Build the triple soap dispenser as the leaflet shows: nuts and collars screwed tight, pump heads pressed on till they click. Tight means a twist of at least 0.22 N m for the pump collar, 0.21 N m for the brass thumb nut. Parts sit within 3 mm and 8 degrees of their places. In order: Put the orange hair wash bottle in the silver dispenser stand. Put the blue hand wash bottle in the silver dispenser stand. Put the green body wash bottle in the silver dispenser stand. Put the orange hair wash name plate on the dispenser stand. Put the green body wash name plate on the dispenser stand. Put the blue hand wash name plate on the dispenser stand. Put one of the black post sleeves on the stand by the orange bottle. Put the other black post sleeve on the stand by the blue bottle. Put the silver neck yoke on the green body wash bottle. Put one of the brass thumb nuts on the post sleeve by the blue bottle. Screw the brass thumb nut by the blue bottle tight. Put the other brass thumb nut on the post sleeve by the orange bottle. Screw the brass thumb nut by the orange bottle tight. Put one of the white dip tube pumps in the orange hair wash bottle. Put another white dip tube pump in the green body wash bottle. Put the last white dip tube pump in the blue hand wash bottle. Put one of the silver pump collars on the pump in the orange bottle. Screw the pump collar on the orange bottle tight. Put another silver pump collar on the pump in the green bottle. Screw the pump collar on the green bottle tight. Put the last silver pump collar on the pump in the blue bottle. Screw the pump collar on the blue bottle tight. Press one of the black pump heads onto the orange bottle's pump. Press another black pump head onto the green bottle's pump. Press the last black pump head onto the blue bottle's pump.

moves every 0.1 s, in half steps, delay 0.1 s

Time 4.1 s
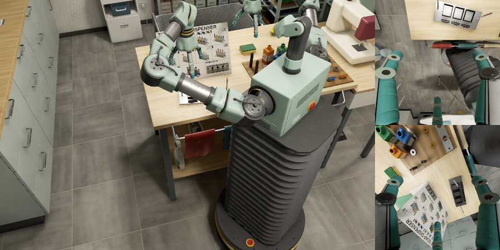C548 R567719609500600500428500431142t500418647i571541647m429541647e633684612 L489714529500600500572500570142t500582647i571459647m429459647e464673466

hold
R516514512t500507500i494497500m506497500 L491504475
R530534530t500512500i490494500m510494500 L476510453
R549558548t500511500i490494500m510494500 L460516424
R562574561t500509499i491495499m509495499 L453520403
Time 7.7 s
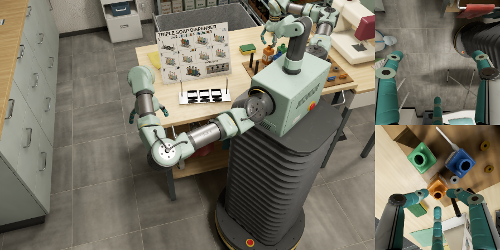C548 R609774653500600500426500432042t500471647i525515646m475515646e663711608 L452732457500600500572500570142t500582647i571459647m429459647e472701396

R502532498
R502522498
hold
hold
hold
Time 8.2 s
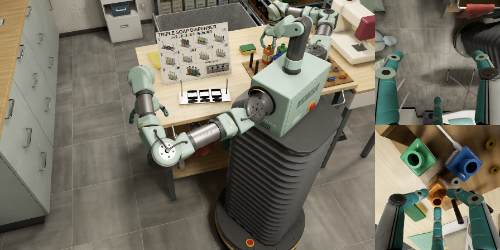C548 R609779653500600500426500432042t500471647i525515646m475515646e663713608 L452732457500600500572500570142t500582647i571459647m429459647e472701396

hold
Rt500509500i493496500m507496500
Rt500512500i490494500m510494500
Rt500513500i490494500m510494500
R502498500t500503499i497498499m503498499
Rt500509496i489493495m511493495
R502496498t500516492i480488488m520488488
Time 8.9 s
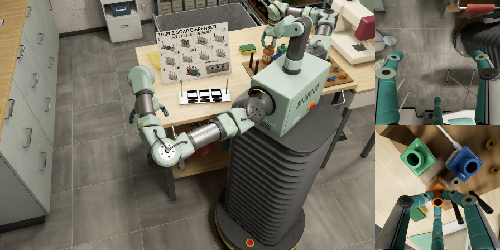C548 R609779653500600500426500432021t500483647i516510647m483510647e663713608 L452732457500600500572500570142t500582647i571459647m429459647e472701396

R500478498t500522488i474485483m526485483
R500458498t500520489m524486484
R498446496
R493442493500498500500
R480432484500494500500m524488484
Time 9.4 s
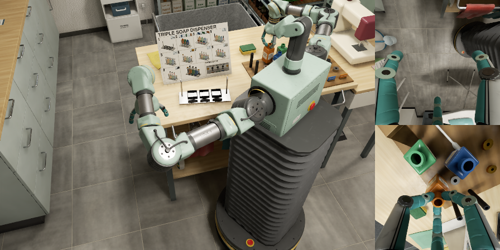C548 R608775653500600500426500432016t500485646i515509646m486508645e663712608 L452732457500600500572500570142t500582647i571459647m429459647e472701396

R467416476500490500500
R449402466500486500500 L502498498
R440394459500482500500
R440404459500482500500e461454513
R447418462500484500500e459456513
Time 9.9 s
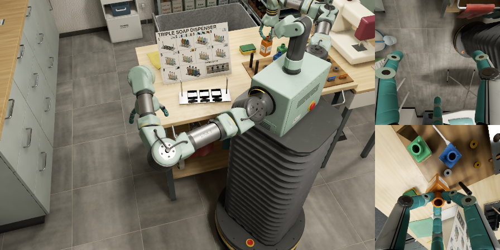C548 R601759649500600500431500427016t500485645i515509646m486508645e660707609 L452732457500600500572500570142t500582647i571459647m429459647e472701396

R451438466498486500500e463464511
R454452468498486500500e463474511
R450466468500486500500e457484514
R443478467500484500500e453488514
R441488465500484500500
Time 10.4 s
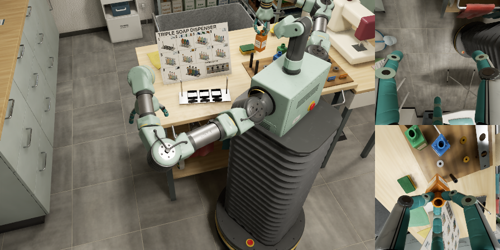C548 R591747642500600500439500421016t500485645i515509646m486508645e653700611 L452732457500600500572500570142t500582647i571459647m429459647e472701396

R439494461500482500500
R423500451500478500500
R406508440500474502500
R390516431500470502500
R382522428500466502500
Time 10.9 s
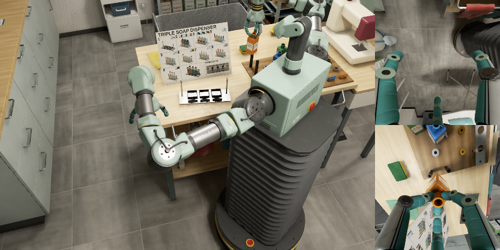C548 R577746634500600500450500413016t500485645i515509646m486508645e644699614 L452732457500600500572500570142t500582647i571459647m429459647e472701396

R379526425500464500500
R377526423500464500500
R379526423498464500500i475485483m524489485
R379528423498466502500
R379528421500464502500
